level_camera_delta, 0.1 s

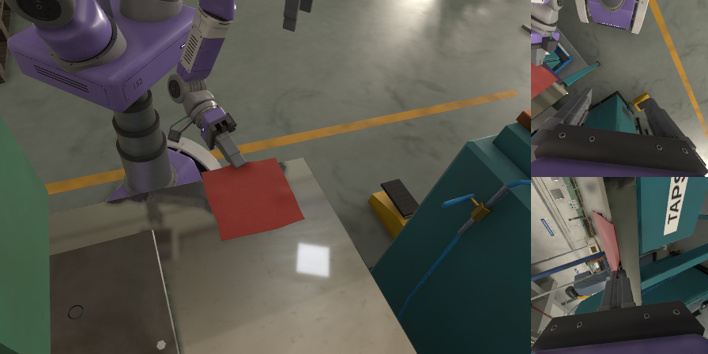R -4 598 528, 58 30 -76, -11 95 29, 2. L 112 388 805, 0 100 0, 41 0 91, 94. Camera 607, 7 77 63, 100 -10 0

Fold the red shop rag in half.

R501485499511500505498 L500500500
